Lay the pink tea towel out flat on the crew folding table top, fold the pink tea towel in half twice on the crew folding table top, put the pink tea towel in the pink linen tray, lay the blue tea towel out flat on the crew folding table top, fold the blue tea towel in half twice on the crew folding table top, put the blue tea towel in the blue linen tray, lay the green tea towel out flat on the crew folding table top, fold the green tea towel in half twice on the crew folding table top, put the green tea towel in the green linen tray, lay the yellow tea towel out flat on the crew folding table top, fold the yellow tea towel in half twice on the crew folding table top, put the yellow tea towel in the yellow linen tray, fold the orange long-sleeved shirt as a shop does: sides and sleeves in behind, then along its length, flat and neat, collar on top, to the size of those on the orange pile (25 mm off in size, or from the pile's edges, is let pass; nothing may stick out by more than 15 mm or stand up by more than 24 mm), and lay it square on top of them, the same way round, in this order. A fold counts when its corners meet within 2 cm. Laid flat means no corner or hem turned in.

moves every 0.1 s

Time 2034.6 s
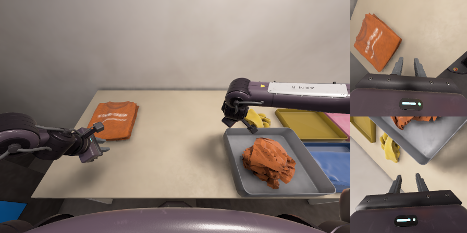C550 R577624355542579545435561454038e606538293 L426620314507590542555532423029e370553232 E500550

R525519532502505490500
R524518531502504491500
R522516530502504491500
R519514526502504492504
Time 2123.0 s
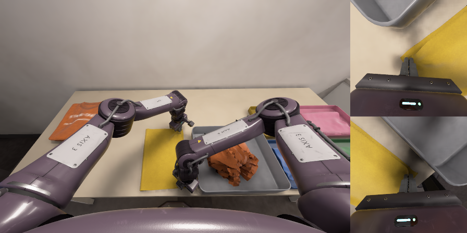C550 R510669287500600500574500433002e569567309 L506669366508599507434511426002e454568309 E500550

L496500497
hold
hold
hold
L499500498
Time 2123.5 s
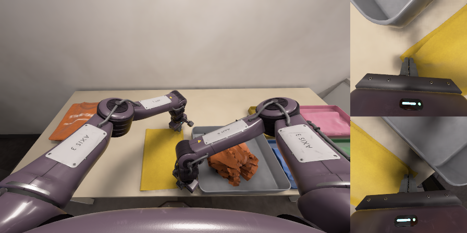C550 R510669287500600500574500433002e569567309 L505669365508599507434511426002e453568309 E500550

R500501499 L499501499
R501501499 L499501500
R501502500 L499501501
hold
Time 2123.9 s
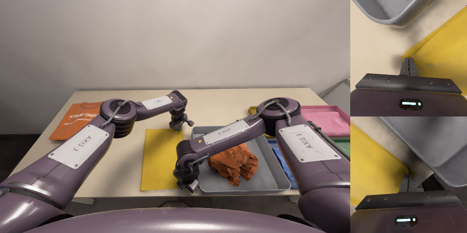C550 R510669287500600500574500433002e570567309 L506669366509599507434511426002e456569308 E500550

hold
R499501499501500500520 L498500498500500499522
R500501498 L499501499e517498496
R501501496 L500501500500500500500e523499494
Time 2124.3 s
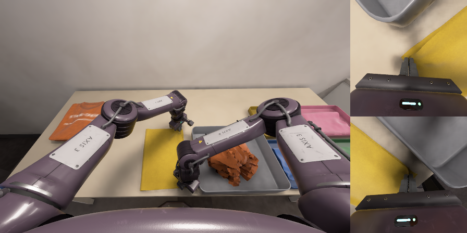C550 R511670287500600500574500433002e570567308 L506670367509599507434511426009e457569308 E500550

R503501495 L502500502e528504491
R504501494 L502500502e532509488
R504499493 L503497502500500500500e531506488
R503496493 L503494501e526502490
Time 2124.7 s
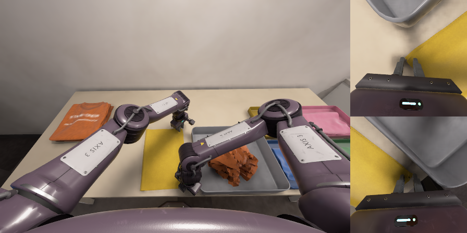C550 R512670285500600501574501433022e571568308 L508670369509599506434511426024e465571305 E500550

R500488495 L499488499e510495498
R497480497 L495481495e491487507
R494476499 L492476494e482483511
R494475499 L492475494
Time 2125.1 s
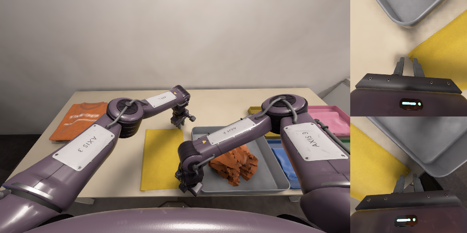C550 R512662284500600501574501433022e571563309 L508662370509599507434511426024e459565308 E500550

R496480499 L495480494500500500500
R498487500 L497486495
R499494500 L498494496
hold
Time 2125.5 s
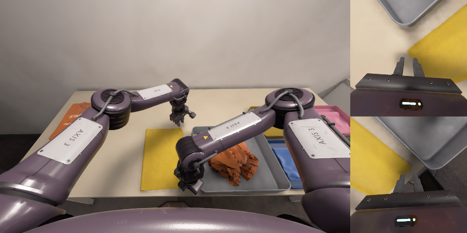C550 R511655284500600501574501433022e571559310 L507655369509599507434511426024e453561310 E500550

hold
R498501499
hold
hold
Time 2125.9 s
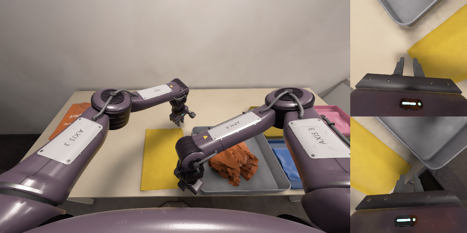C550 R511655284500600500574500433022e571559310 L507655369509599507434511426024e453561310 E500550

R498502500500500500503 L495500497500498500500
R497503502500500500487 L492499498499496500500
R495504504 L486499498498492501500
R493506506500500499478 L481499496497488501500
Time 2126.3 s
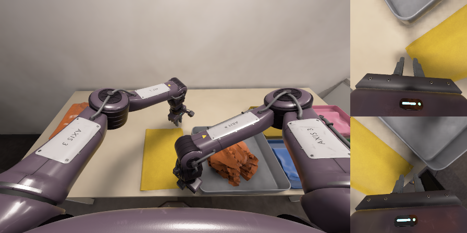C550 R510656286500600500574500433025e570560310 L503655369507600506441509420024e452561311 E500550

R493508507 L479499495497486501500
R494509506 L478499496497485502500
R496510504 L480500497497484502500
R497510503 L481500498498483502500
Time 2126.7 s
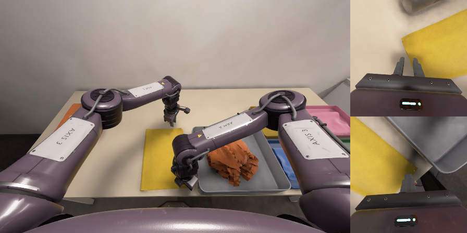C550 R508660288501600500574500433000e569561310 L495655368504600503461504408024e447561311 E500550

R497510502 L482500498498483503500
R497511502 L482500498498483502500
R498511501 L483501498499483501500
R499511500 L483501498499483501500
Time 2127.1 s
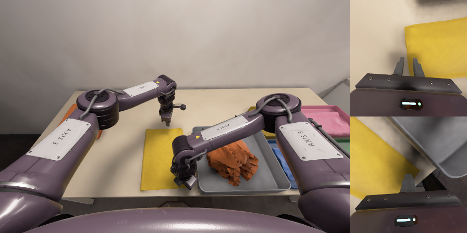C550 R508664289501600500574500433000e568564310 L488655368501600501486501401024e444562311 E500550

R499510500 L484501497499483501500
R499510499 L485501497500483500500
R500510498 L486501497500484500500
R500509497 L486501498500484500500e501497500
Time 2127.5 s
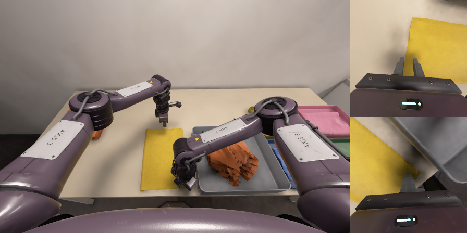C550 R508668289501600500574500433000e568567309 L482655368500600500512500401024e439563311 E500550

R501506497 L487501498500485500500e503495501
R503504496 L489501499500487500500e503497500
R504503494 L490501499500487500500
R504501494 L490500499500487500500
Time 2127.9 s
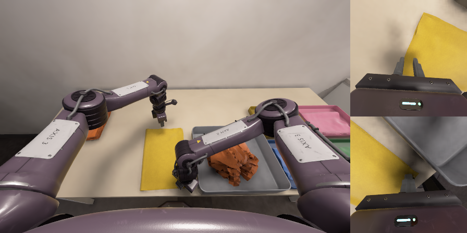C550 R510670287500600500574500433000e569568309 L478655368500600500533500406024e435562311 E500550

R503501495 L491500498500488500500
R503502495 L491502498500489500500
R502503495 L491502499500490499500e505496501
R502503496 L492501499500491499500e506494501
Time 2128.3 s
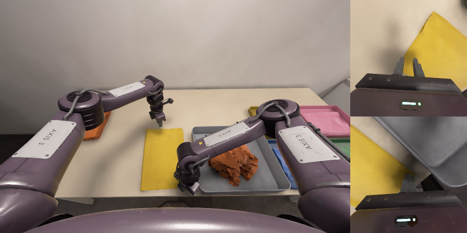C550 R511671286501600500574500433000e570568308 L474656369500600500548500412024e433563311 E500550

R501503497 L494500499500493500500e506497500
R501502497 L494502497500494500500e506500501
R500500498 L494502498500494500500
R499497499 L494501498500493500507
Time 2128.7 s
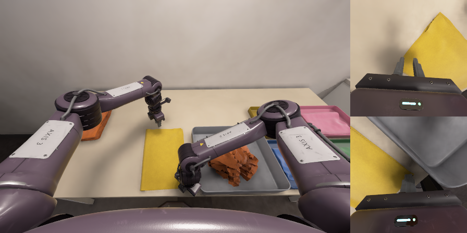C550 R512671285500600500574500433000e571569308 L472656368500600500557500418024e431563311 E500550

R499491499 L493502497500492500500
R499483499 L492502498500491500513
R498479499 L491502499500491500500
R497479500 L492501499500491500514
